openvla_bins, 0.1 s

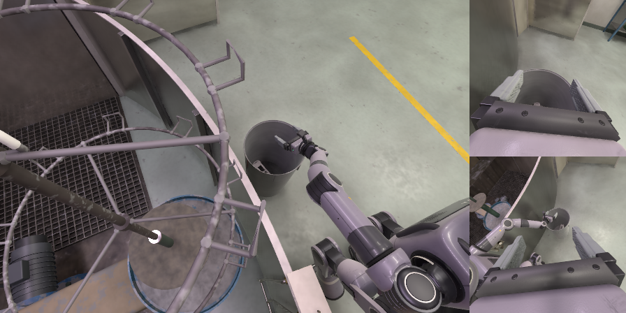R 664 -204 546, -69 4 72, 46 -74 49, 94. L 239 -106 1143, -48 -50 72, 84 -49 21, 94. Camera 1680, -2 -44 -90

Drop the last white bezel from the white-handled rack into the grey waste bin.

128 128 128 128 128 128 255 132 128 113 128 127 126 254
